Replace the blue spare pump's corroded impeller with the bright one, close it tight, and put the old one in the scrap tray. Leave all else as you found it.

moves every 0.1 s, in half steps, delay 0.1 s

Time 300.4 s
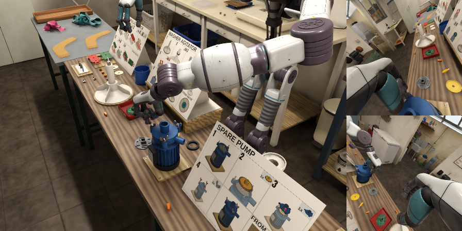C536 R452606567500600500443500418049t521523653i533592655m509593654e474558704 L472667474500600500586500450000t530445600i525434655m509446593e601584460

hold
Li502510497
Li502510496
Li502511496
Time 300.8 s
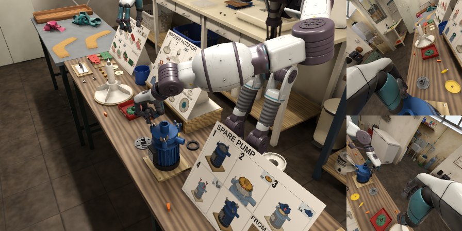C536 R452606567500600500443500418049t521523653i533592655m509593654e474558704 L472667475500600500586500449000t530445600i525435655m509446593e602584460

Li502512496
Li502514495
Li502515494
L508500497
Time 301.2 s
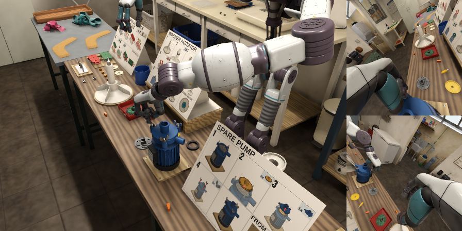C536 R452606567500600500443500418049t521523653i533592655m509593654e474558704 L472667476500600500586500449000t530445600i525437655m509446593e602584460

L511500497
L511498494i502514495
hold
hold
